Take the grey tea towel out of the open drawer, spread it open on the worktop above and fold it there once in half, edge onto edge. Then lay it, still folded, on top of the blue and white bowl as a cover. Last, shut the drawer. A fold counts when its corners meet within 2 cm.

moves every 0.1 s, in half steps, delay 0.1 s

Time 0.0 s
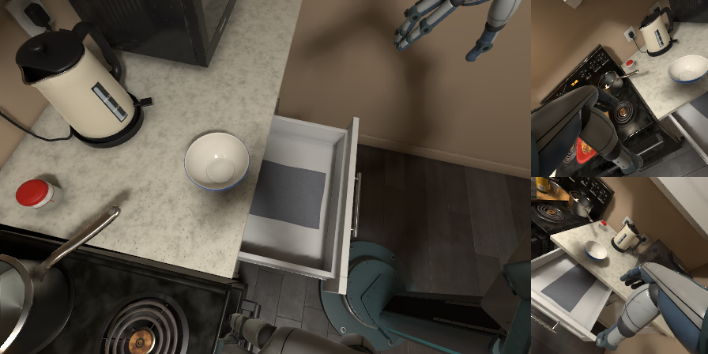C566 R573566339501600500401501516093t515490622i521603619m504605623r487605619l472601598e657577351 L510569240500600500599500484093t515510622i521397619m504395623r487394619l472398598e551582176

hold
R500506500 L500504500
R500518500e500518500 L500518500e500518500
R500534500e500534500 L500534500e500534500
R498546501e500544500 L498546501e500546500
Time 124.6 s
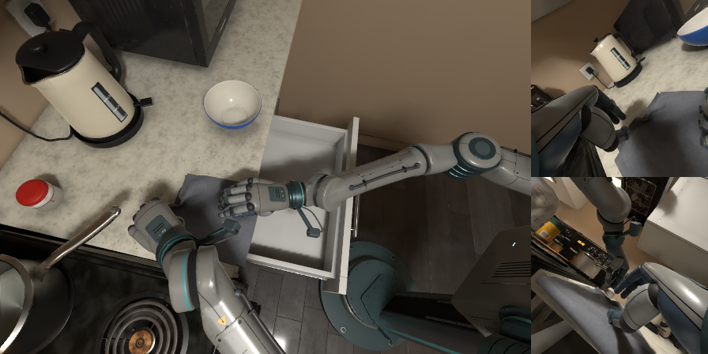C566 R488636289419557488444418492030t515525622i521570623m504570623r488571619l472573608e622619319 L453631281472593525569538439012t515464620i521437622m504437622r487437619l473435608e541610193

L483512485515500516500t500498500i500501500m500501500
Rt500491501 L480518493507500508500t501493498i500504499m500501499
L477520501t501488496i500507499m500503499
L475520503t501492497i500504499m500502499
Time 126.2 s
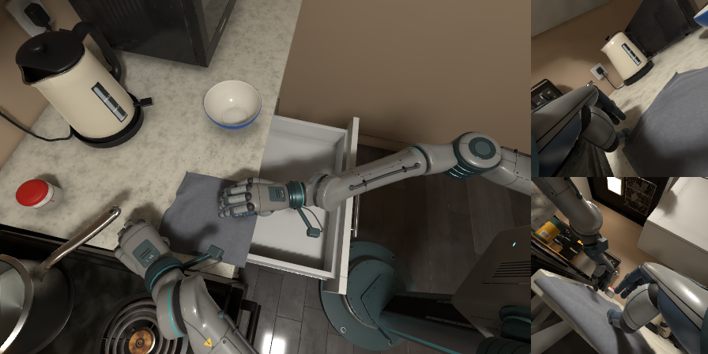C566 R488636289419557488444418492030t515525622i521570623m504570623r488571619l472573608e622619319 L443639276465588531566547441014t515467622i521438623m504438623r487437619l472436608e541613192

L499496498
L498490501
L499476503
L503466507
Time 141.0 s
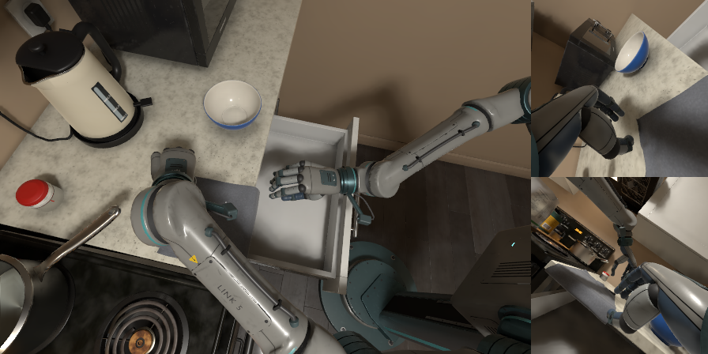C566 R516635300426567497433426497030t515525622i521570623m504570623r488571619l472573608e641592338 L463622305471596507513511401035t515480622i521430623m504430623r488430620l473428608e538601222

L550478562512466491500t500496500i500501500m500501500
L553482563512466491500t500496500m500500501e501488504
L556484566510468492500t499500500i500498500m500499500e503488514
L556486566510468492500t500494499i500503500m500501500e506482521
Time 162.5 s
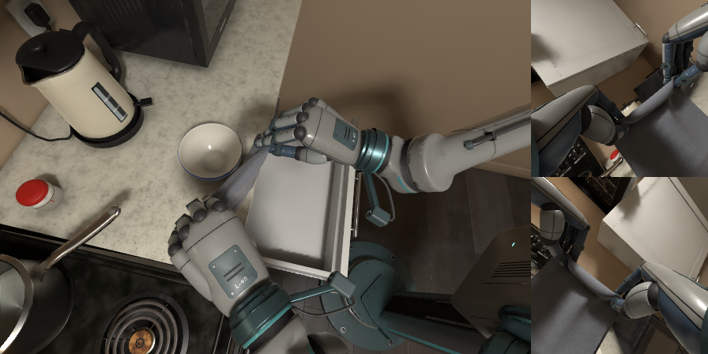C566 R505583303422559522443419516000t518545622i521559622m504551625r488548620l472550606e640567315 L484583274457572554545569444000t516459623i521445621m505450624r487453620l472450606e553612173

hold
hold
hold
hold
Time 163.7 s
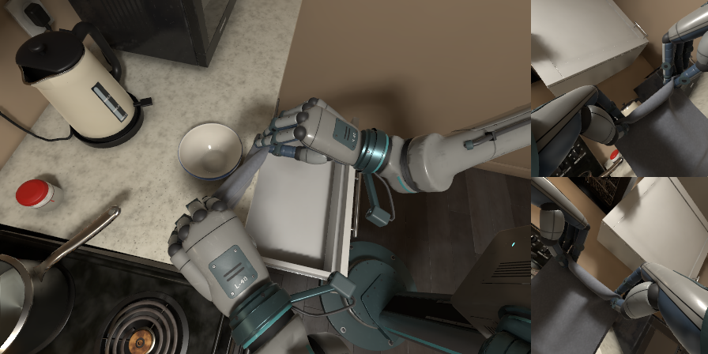C566 R505583303422559522443419516000t518545622i521559622m504551625r488548620l472550606e640567315 L484583274457572554545569444000t516459623i521445621m505450624r487453620l472450606e553612173

hold
R497498503 L495498509
R493496509 L486496519501500502500
R489492515 L477494535503502503500
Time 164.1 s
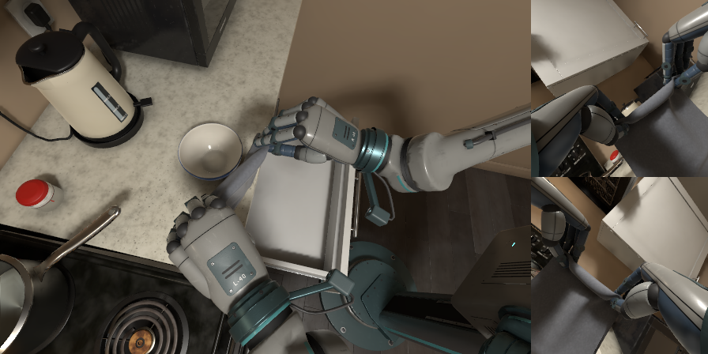C566 R505582304422559522443419516000t518545622i521559622m504551625r488548620l472550606e639567315 L483582276456572554544570444000t516459623i521445621m505450624r487453620l472450606e552611174

R485490521 L468490549
R483486526 L460486561503502503500
R480484530 L455486570506502504500
R478482532 L452484573506502504500
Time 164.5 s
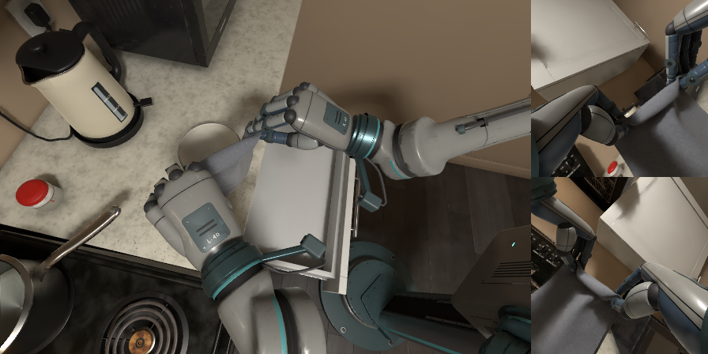C566 R501580309422559522443419516000t518545622i521559622m504551625r488548620l472550606e637569314 L474579289456569557542572445000t516459623i521445621m505450624r487453620l472450606e546604184

R478484530501500502500 L451484571506500504500
R478484530 L453486572506500504500
R481484533 L456486573506500504500e479478577
R483488539 L461490576504500505500
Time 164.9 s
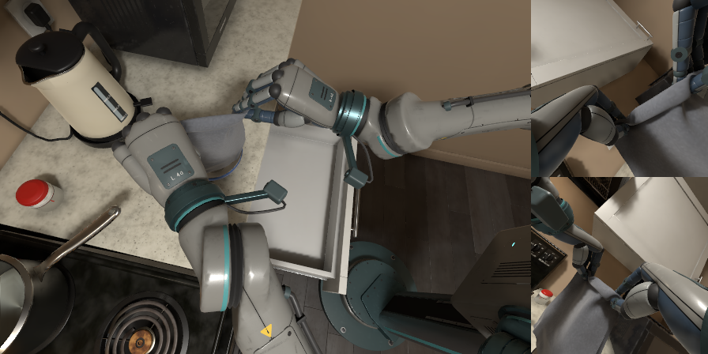C566 R496576316422559522443419516000t518545622i521559622m504551625r488548620l472550606e633573313 L464576305456566560540575447000t516459623i521445621m505450624r487453620l472450606e541597200

R485492545 L468494582504500505500
R490494551 L478496584
R494498556 L485500586
R497500557 L488502584
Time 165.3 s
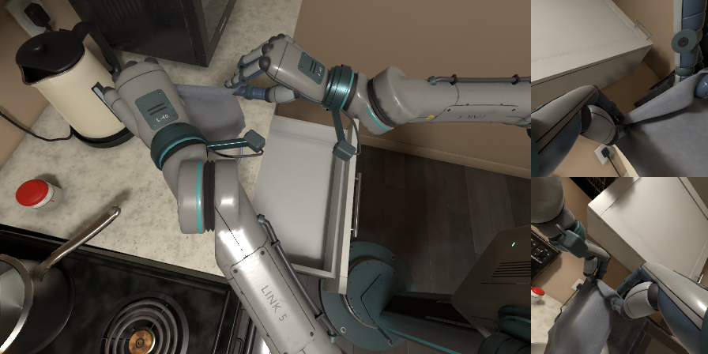C566 R493576327422559522443419516000t518546622i521560622m504551625r488548620l472550606e631577314 L459575324455565562538576448000t517459623i521445621m505450624r487453620l472450606e540593219

R497504557 L490508584
R499512556 L492516578
R500522554 L492526572
R502532549 L494536556
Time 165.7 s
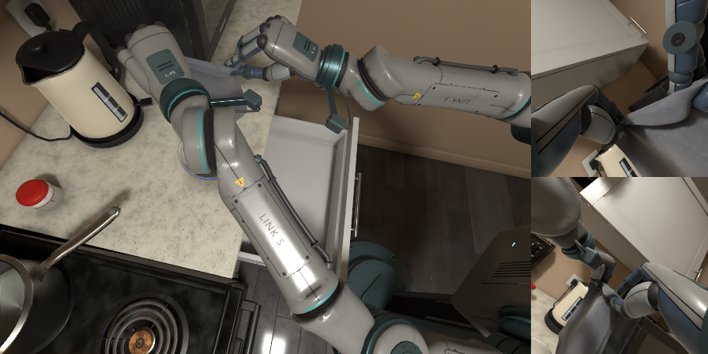C566 R493579339422559522443419516000t519546622i521561622m504551625r488548620l472550606e629582317 L458578341455565562538576448000t517459623i521445621m505450624r487453620l472450606e543593238

R503540540 L497544542
R501540525 L497542525
R501538513 L497540514
R501528504 L498528505
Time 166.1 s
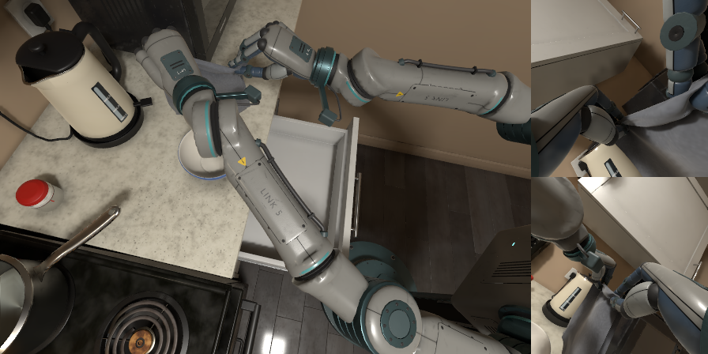C566 R493588346422559522443419516000t519547622i521561622m504551624r488548620l472550606e630587322 L458587348455564562538577448000t517459623i521445621m505450624r487453620l472450606e543596243

R502516499 L497520499
hold
R503500497
L497502497
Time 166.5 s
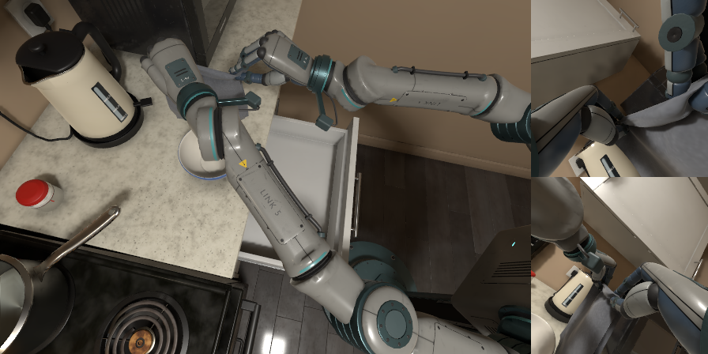C566 R493590346422559522443419516000t519547622i521561622m504551624r488548620l472550606e630588324 L458590348454564562538577448000t517459623i521445621m505450624r487453620l472450606e543597242

R502500499
hold
hold
R502502495 L497504493
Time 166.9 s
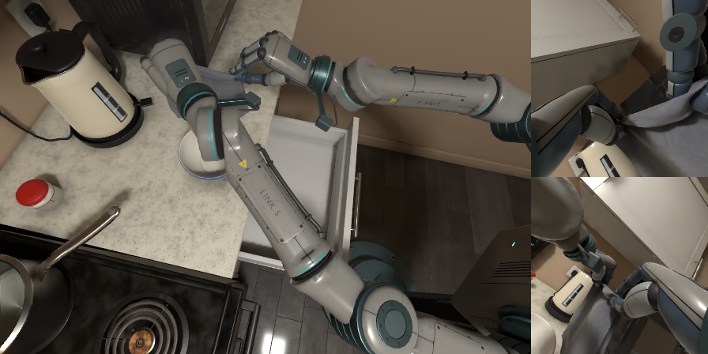C566 R493590346422559522443419516000t519547622i521561622m504551624r488548620l472550606e630589324 L458590348454564562538577448000t517459623i521445621m505450624r487453620l472450606e543597242

R502508488 L497510486e493508481
R503516480 L497516477
R503522469 L497524471
R502524461e504510516 L497524460
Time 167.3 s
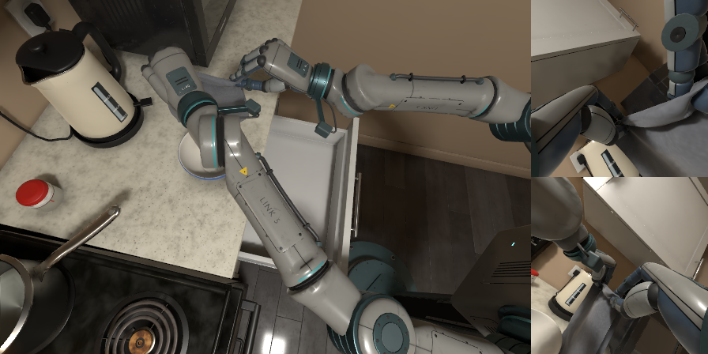C566 R493593343422559522443419516000t519547622i521561622m504551624r488548620l472550606e630589325 L458592345454564562538577448000t517459623i521445621m505450624r487453620l472450606e542597238

R500522452e502510510 L496526452
R500520446 L496524446
R500518442 L497524443
R500520442 L497522443e493514440
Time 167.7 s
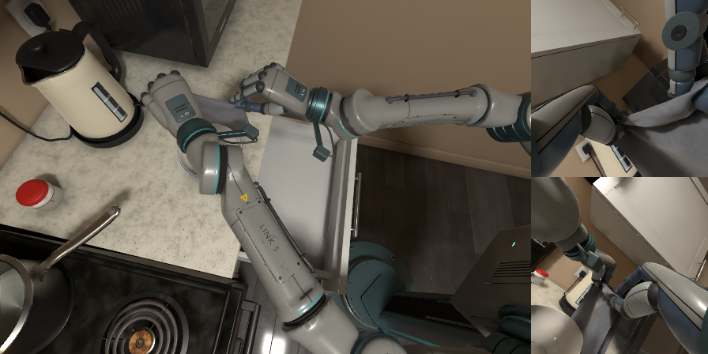C566 R493598332422559522444419516000t519547622i521561622m504551624r488548620l472550606e630591326 L458598334454564562538577448000t517459623i521445621m505450624r487453620l472450606e539597223

R500520446 L496524448e496520446
R500524451 L494528453
R500530452 L495532455
R499534455 L496536457
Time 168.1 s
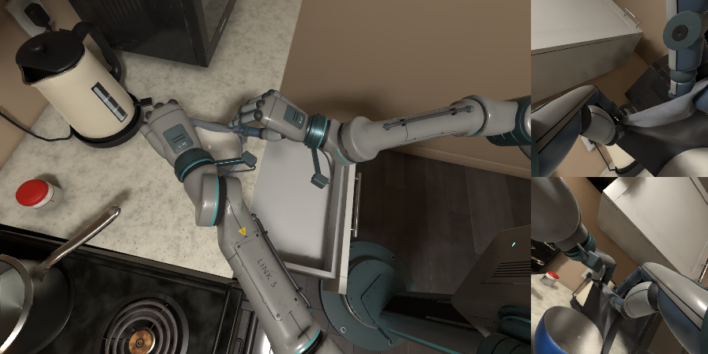C566 R492604321422559522444419516000t519547622i521561622m504551624r488548620l472550606e628592324 L457603323454564562538577448000t517459623i521445621m505450624r487453620l472450606e538601212

R500534457 L496536457
R501534459 L495538461
R500534461 L497538465
R501534465 L496536469
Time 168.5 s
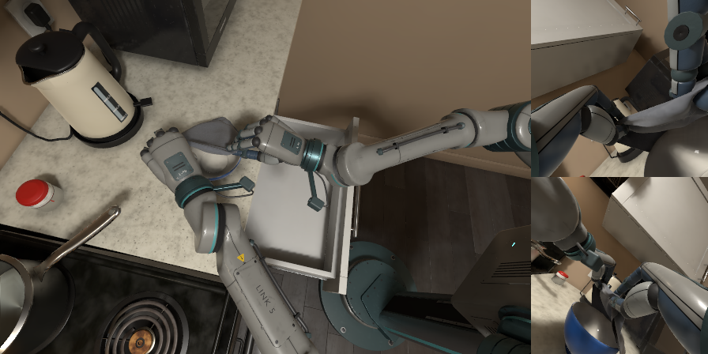C566 R491611313422559522444419516000t519547622i521561622m504551624r488548620l472550606e626595321 L456611315454564562538577448000t517459623i521445621m505450624r487453620l472450606e538605205

R503532469 L497534471
R502530473e495516498 L497532475
R501528476e495518498 L496530478
R502524478 L497526482
